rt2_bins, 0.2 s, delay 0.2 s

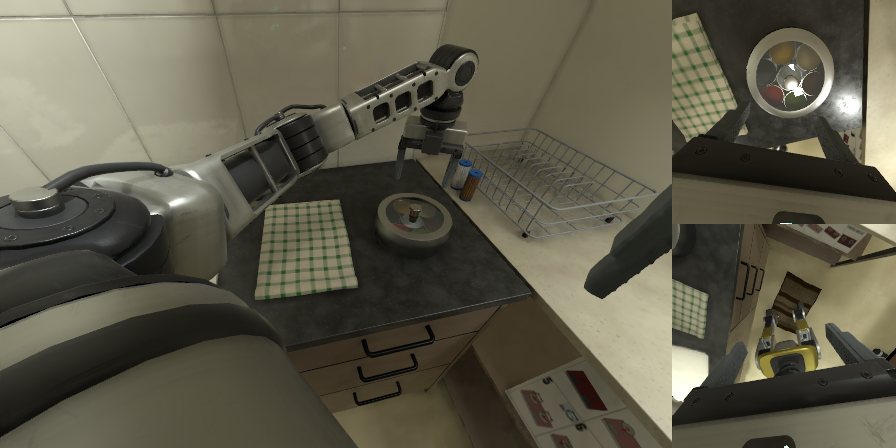R 276 -49 1238, 0 0 -100, 0 -100 0, 110. L 567 272 1055, 0 1 -100, 47 -89 -1, 90. Base. Head 46 43. Camera 98 59 1362, 51 52 -68, 72 -70 0

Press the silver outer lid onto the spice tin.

0 128 128 128 128 128 128 0 128 128 129 128 128 128 46 128 128 128 128 128
